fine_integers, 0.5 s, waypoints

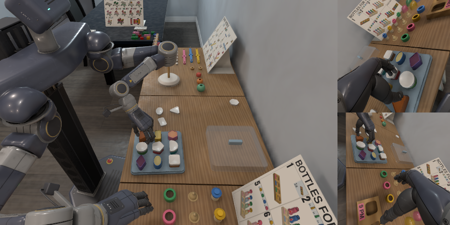R 400 -361 212, 0 0 -100, 50 86 0, 96, tips 15 -12 123, 21 106 124, 4 106 125, -13 107 122, -28 104 102. L 317 4 83, 2 -1 -100, -91 40 -2, 51, tips 15 -14 125, 24 -80 125, 6 -80 125, -10 -40 65, -21 -39 59. Camera 564 -514 759, -17 71 -68, 97 22 -2
39986,-36093,21205,8188,30314,-15,9600,1495,-1197,12309,2109,10565,12424,397,10619,12530,-1253,10669,12162,-2814,10436,10222,31673,428,8317,-17074,26213,-315,5145,1531,-1358,12474,2371,-7971,12544,632,-8036,12543,-966,-3977,6507,-2117,-3911,5908

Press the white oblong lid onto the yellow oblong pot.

40005,-36091,21236,8186,30306,-32,9600,1493,-1193,12310,2112,10562,12425,393,10616,12531,-1256,10666,12164,-2816,10434,10224,33185,6689,8379,-21079,23132,-277,4773,1536,-1471,12476,2371,-7737,12493,632,-7743,12493,-970,-3991,6529,-2086,-3962,5849
